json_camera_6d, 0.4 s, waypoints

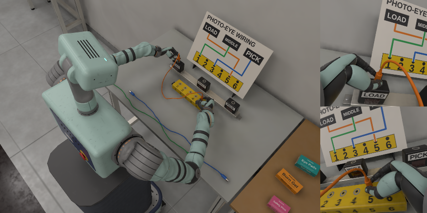R 225 -39 1425, -41 -34 85, 90 -33 30, 3, tips 12 29 104, 14 52 105, 5 37 52. L 102 -274 1532, 74 64 19, -49 71 -50, 3, tips 13 -29 104, 13 -52 106, 5 -38 52. Base. Camera 1212, 0 -56 -83
{"right": {"position": [0.225, -0.039, 1.425], "rotation": [-0.174, -0.881, -0.441, 0.895, -0.328, 0.302], "gripper": 0.003, "thumb": [0.012, 0.029, 0.104], "index": [0.014, 0.052, 0.105], "middle": [0.005, 0.037, 0.052]}, "left": {"position": [0.102, -0.274, 1.532], "rotation": [0.455, -0.277, -0.846, -0.493, 0.713, -0.498], "gripper": 0.003, "thumb": [0.013, -0.029, 0.104], "index": [0.013, -0.052, 0.106], "middle": [0.005, -0.038, 0.052]}, "base": [0.000, 0.000, 0.000]}

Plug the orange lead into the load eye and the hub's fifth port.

{"right": {"position": [0.232, -0.032, 1.408], "rotation": [-0.173, -0.881, -0.440, 0.895, -0.328, 0.303], "gripper": 0.011, "thumb": [0.012, 0.021, 0.104], "index": [0.014, 0.058, 0.105], "middle": [0.005, 0.037, 0.054]}, "left": {"position": [0.088, -0.286, 1.528], "rotation": [0.456, -0.277, -0.846, -0.493, 0.712, -0.499], "gripper": 0.010, "thumb": [0.013, -0.023, 0.104], "index": [0.013, -0.058, 0.105], "middle": [0.005, -0.038, 0.053]}, "base": [0.000, 0.000, 0.000]}
